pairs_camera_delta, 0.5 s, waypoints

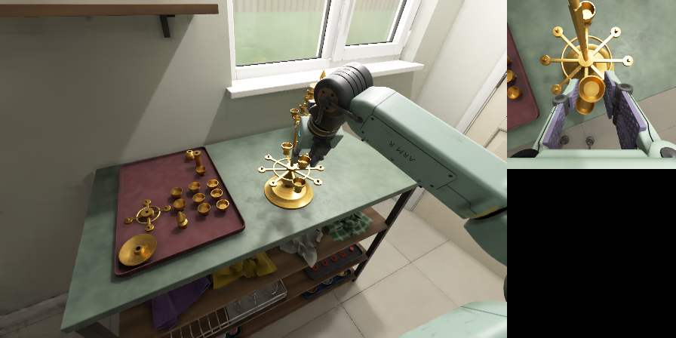R 139 -30 573, -3 41 91, 100 -3 5, 36. Base. Camera 520, 0 -79 -62

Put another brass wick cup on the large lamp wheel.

position x=+50 y=-42 z=+94 rotation rx=+0.6 ry=+0.0 rz=-0.6 grip=-8 | base forward=+0 left=+0 turn_left=+0.0
